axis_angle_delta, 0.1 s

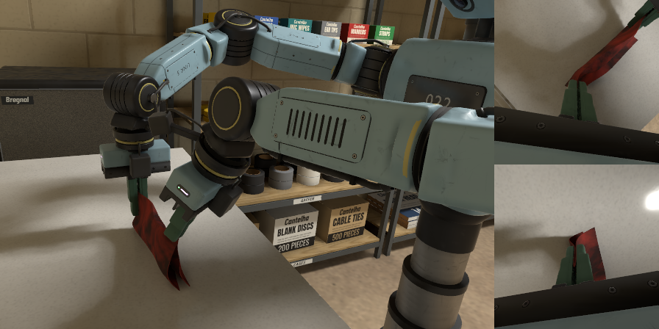R 544 -233 47, -1 0 -100, -100 -4 1, 3. L 523 -43 101, 30 -38 -88, -78 -63 1, 2. Camera 643 407 370, -42 -84 -34, -90 42 6

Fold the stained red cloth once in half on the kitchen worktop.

right position: 0.8 -0.1 1.8; rotation: 0.00 0.00 1.00 3.5; gripper: 0.0
left position: -0.3 -0.3 0.9; rotation: 0.00 0.00 1.00 0.5; gripper: 0.0
